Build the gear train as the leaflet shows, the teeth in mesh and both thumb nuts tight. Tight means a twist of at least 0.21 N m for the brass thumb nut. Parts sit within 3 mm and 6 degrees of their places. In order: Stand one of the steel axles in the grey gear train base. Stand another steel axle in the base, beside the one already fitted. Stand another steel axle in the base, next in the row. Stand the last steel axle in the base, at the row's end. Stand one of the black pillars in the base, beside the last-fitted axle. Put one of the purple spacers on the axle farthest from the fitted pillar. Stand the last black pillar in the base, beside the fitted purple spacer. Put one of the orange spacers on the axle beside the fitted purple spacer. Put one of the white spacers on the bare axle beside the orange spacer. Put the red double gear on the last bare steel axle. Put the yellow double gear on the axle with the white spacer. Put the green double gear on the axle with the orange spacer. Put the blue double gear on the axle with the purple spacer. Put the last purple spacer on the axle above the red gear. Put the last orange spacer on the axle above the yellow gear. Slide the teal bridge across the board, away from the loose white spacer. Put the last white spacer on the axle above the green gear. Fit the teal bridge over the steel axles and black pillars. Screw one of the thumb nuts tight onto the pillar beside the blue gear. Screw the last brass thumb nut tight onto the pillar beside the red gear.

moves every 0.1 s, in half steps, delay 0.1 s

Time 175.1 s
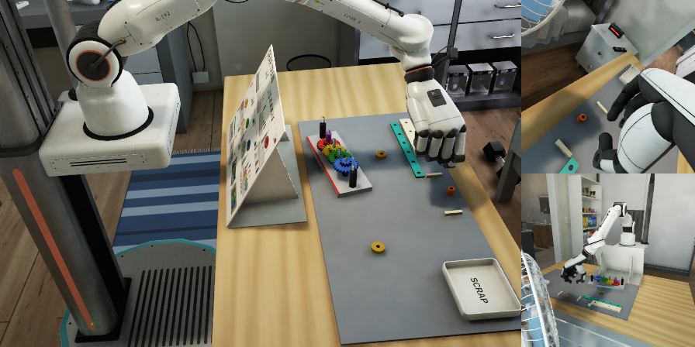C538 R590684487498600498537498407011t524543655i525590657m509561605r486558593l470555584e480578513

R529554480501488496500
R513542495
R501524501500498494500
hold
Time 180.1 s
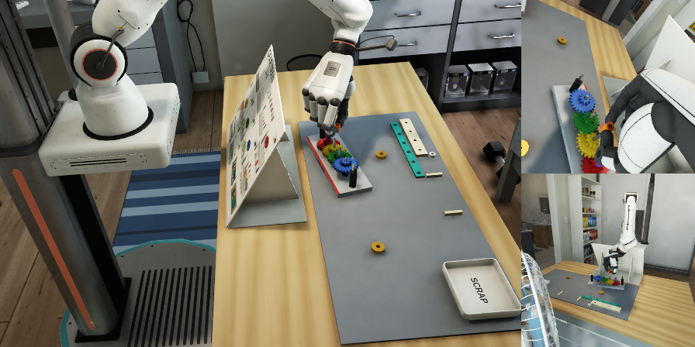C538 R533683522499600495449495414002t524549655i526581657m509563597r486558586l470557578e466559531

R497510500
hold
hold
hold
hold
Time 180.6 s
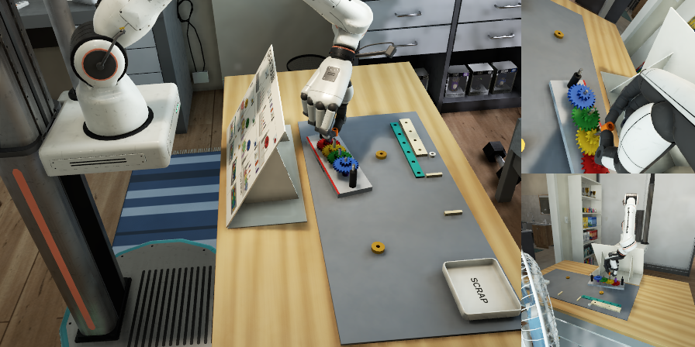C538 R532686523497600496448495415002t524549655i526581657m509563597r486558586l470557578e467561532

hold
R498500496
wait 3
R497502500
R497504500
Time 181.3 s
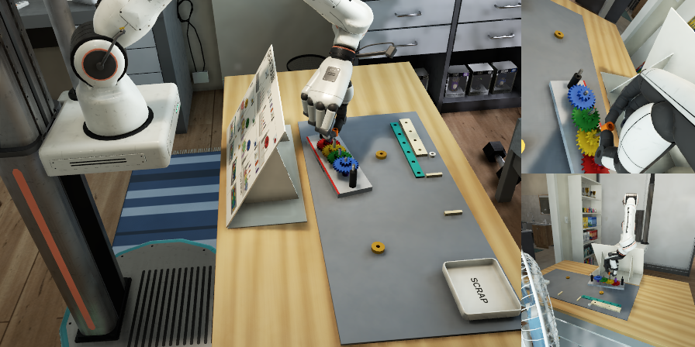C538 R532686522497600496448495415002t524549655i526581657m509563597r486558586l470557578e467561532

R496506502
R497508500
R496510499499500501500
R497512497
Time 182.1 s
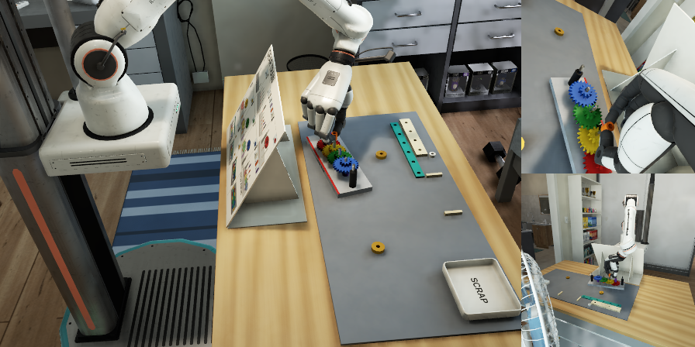C538 R532689523496600495448494415002t524549655i526581657m509563597r486558586l470557578e468563532

R500508497
R501508499
R499510499
R499512499
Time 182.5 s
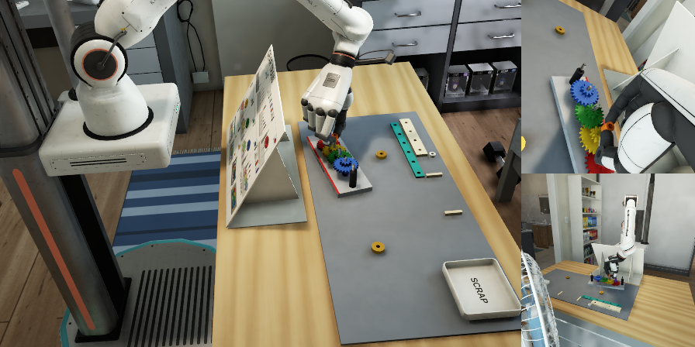C538 R532691523496600495448494415002t524549655i526581657m509563597r486558586l470557578e469564532

R499512499
R499510499
R499510499
R497510497
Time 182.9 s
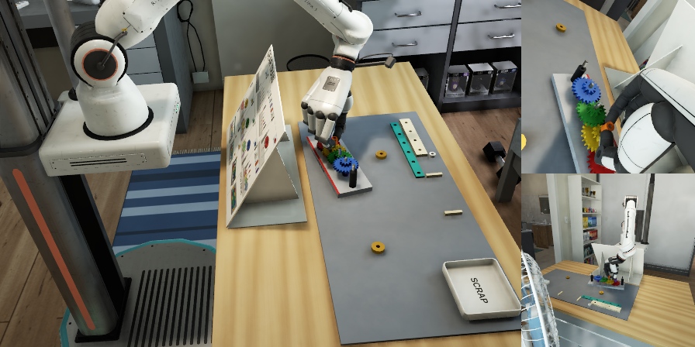C538 R532693523496600495448494415002t524549655i526581657m509563597r486558586l470557578e470565533

R497510497
R497510500
R497510500t500501500i500499500
R499508499t500499500i500499500
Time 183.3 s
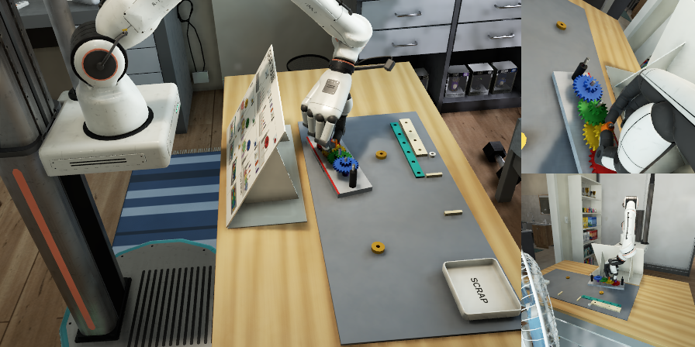C538 R532695523496600495448494415002t524549655i526581657m509563597r486558586l470557578e470566533

R499506499i500501500
Rt500498500i500502500
Rt500498500i500503500
Rt500497500i499503500
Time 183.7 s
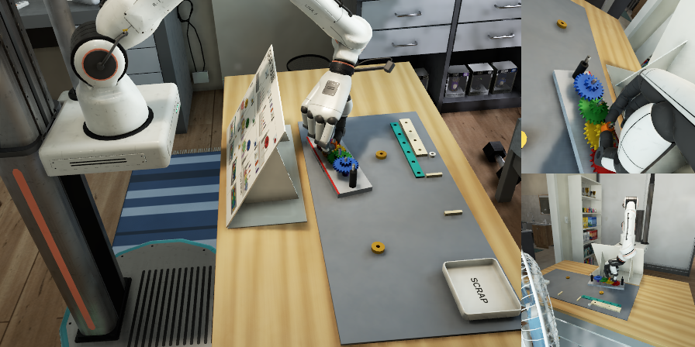C538 R532696523496600495448494415005t524547655i526583657m509563597r486558586l470557578e471567533

Rt500496500i499507499m500500503r500500503l500500502
Rt500498500
Rm500500503l500500502
R499498499i500501500m500500503r500500503l500500502
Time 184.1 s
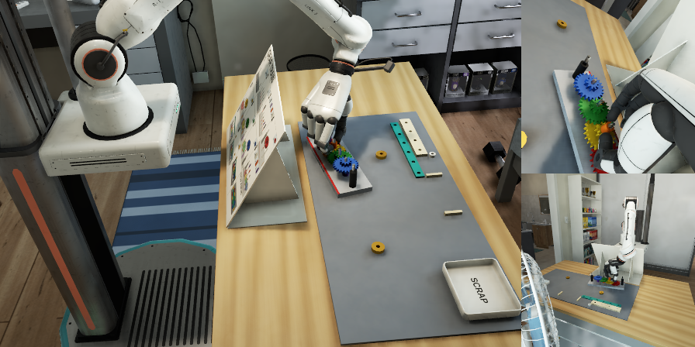C538 R532696523496600495448494415012t524543655i525590656m509563599r486558589l469557580e471567533

R499482499m500500503l500500502
R500466497500498500500m500500503r500500503l501500502
R508462494500486503500m500500503r500499502l501500502
R518470492499474504500i500499500r500499502
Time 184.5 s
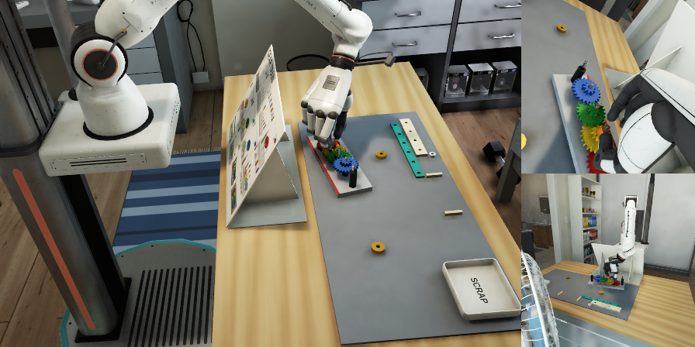C538 R532691523496600495449494414012t524543655i525590657m509562603r486558592l469557583e469565533

R527484495499468504500m500500502l500499501
R531494493497466503500l500499501
R531500493496466504500
R529502492496464504500
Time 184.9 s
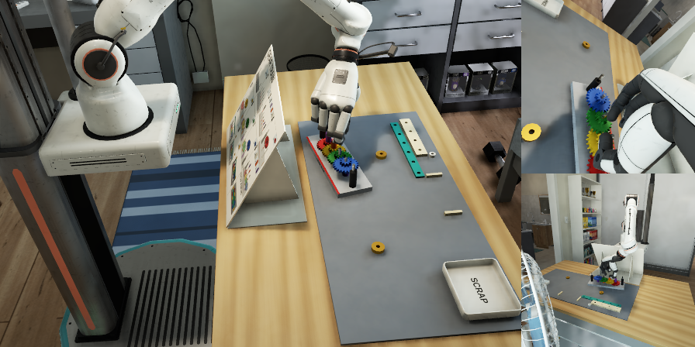C538 R538687521494600493472491404011t524544655i525590657m509562605r486557594l469556584e468563533

R529502492497464503500
R528500493499464504500
R529500495499464504500
R531500493497464503500
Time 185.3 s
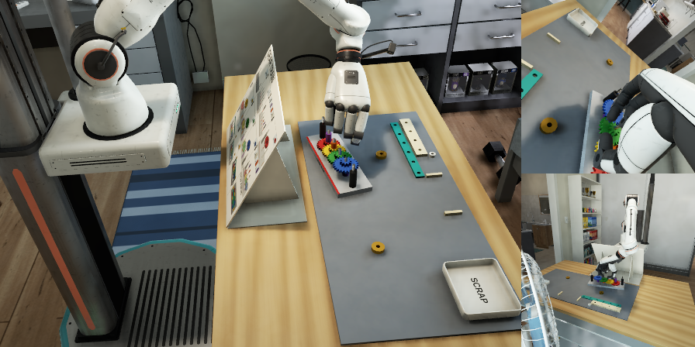C538 R545688520491599489503489401011t524544655i525590657m509562605r486557594l469556584e468563533

R528500493497464503500
R527500495497464503500t501498500i500502500
R528502493497464503500t500495500i499505500
R528502493497464503500
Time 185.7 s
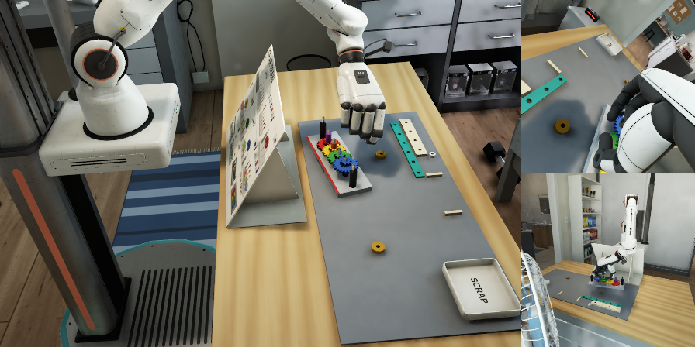C538 R551687519491598485527488405013t524543655i525591657m509562605r486557594l469556584e467562533

R529502492499464504500
R529500492500464503500
R529500492500464503500
R529498492499464501500
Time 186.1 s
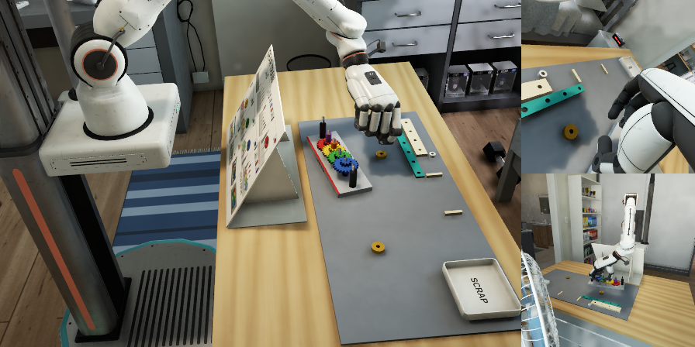C538 R558688517492598482553489416019t524539655i524595657m509562605r486557594l469556584e467560531

R529500492497464503500
R528500493497464503500
R528500493500464503500
R528502493500464503500
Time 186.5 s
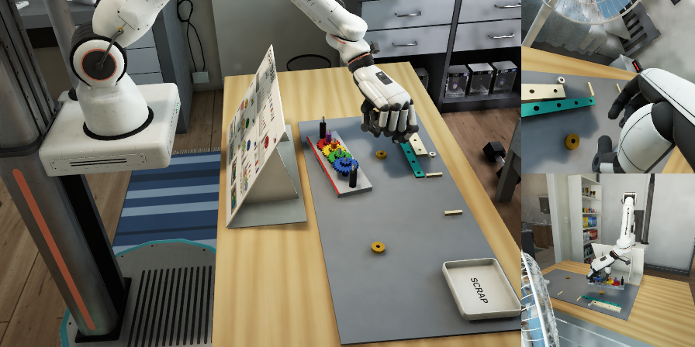C538 R565687516494597478574490434019t524539655i524595657m509562605r486557594l469556584e466559529

R528502490499464504500
R527500492499464504500
R527500492500464503500
R528500490500464503500
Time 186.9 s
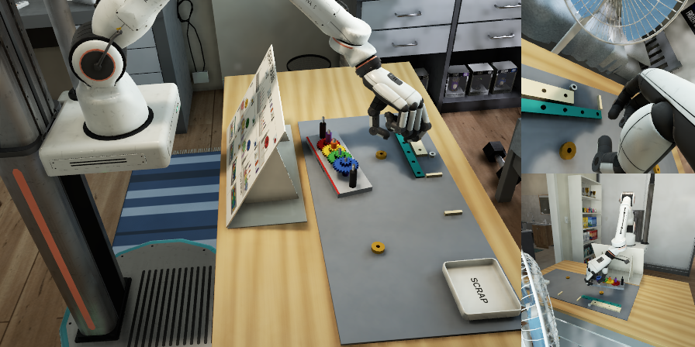C538 R571688514496597475590493457019t524539655i524595657m509562605r486557594l469556584e466558525

R529500492500466503500
R528500493500466503500
R528502493500464503500
R529502492500464503500
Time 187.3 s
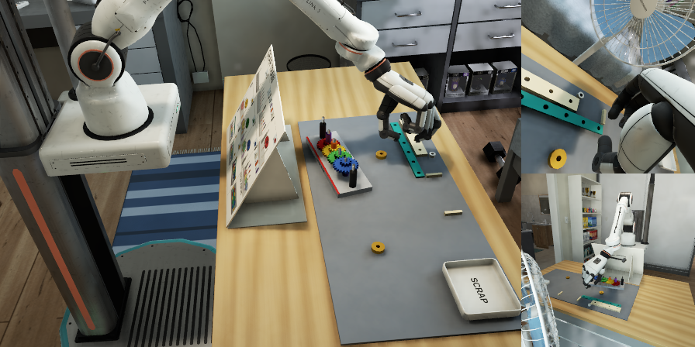C538 R577688513499596473598496483019t524539655i524595657m509562605r486557594l469556584e467559521

R525516490500468503500
R522532491500472503500
R514542494501482501500
R506540497501492499500
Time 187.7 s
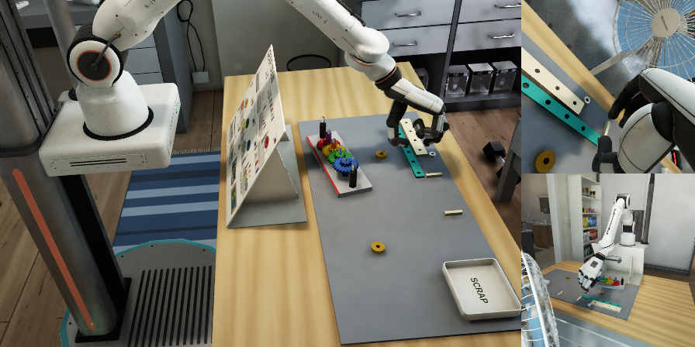C538 R583692511502596472600500506019t524539655i524595657m509562605r486557594l469556584e470562517

R499526499
hold
Rl501500500
hold
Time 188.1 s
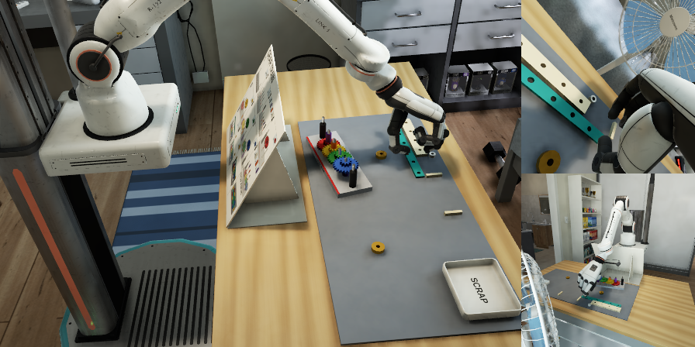C538 R584697511503596472600499508019t524539655i524595657m509562605r486557594l469556584e473565516

R499504499
R499520499
R501538499
R500546500
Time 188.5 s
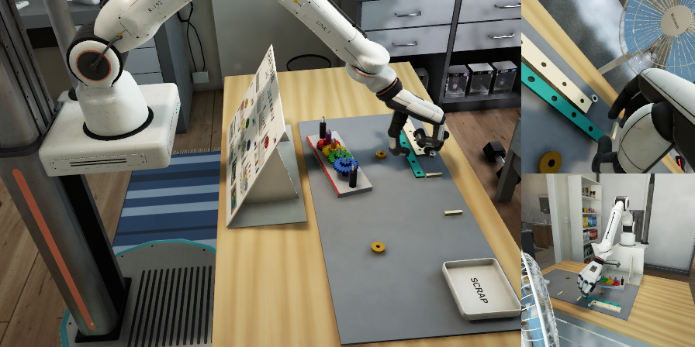C538 R584699511503596472600499507019t524538655i524595657m509562605r486557594l470556584e473566516

R499542501t500502500i500497500
R496528502t501505500i501495500
R497512500i501495500
R496506499i500495500
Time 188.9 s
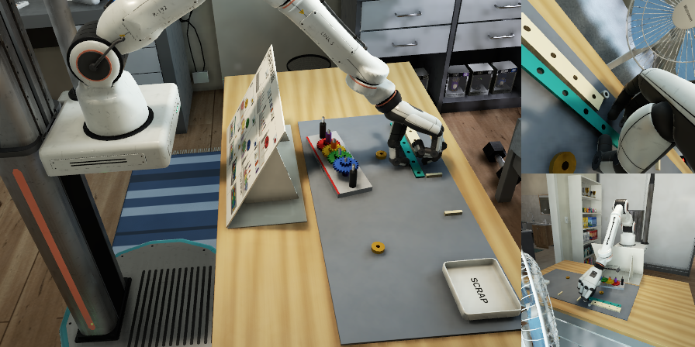C538 R584706511503596472600499507014t524542655i524592657m509562605r486557594l470556584e476572516

Rt500502500i501495500
Rt500502500i501495500
Rt500502500i501495500
Rt500503500i500495500
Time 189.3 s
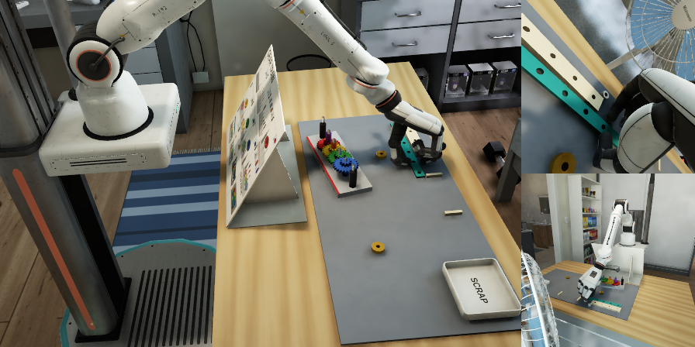C538 R584706511504596472600498507009t525544655i525588657m509562605r486557594l470556584e477572516

Rt500499500i500495500
Ri501495500
Ri501495500
Ri501495500
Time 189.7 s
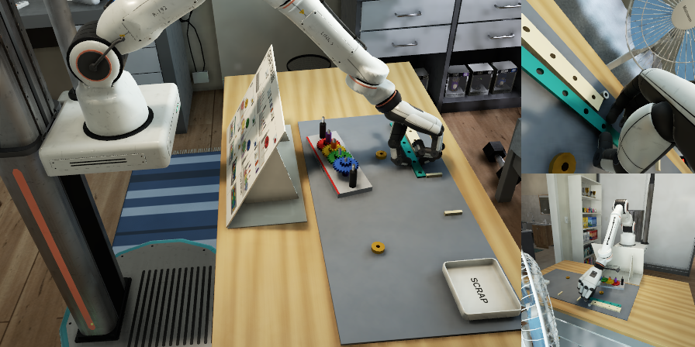C538 R584706511504596472600498507008t525544655i526584657m509562605r486557594l470556584e476572516

Rt500499500i500495500
Rt500504499i500498499
Rt500506498i500497498m500500496r500500496l500501497
R494506497l501500496
Rm500500495r500500496l501501496
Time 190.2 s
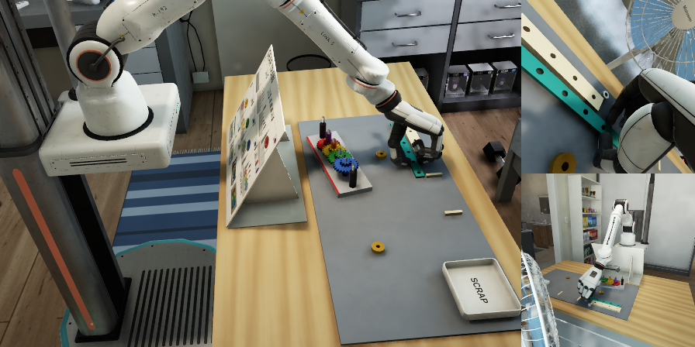C538 R584706511503596472600499507006t524544655i526582657m509562604r486557593l470556584e476572516

R496504499m500500495r500500496l501501497
Rr500500496l500501497
Rm500500496r500501496l500500497
Rm500500496r500501496l500501497
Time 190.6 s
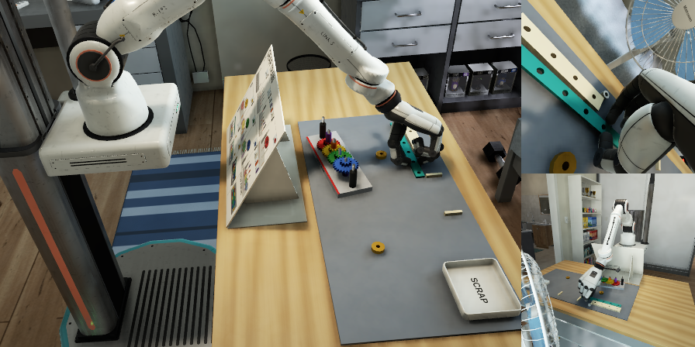C538 R584706511503596472600499507006t524545655i526582657m509562597r486557587l470557579e476572516

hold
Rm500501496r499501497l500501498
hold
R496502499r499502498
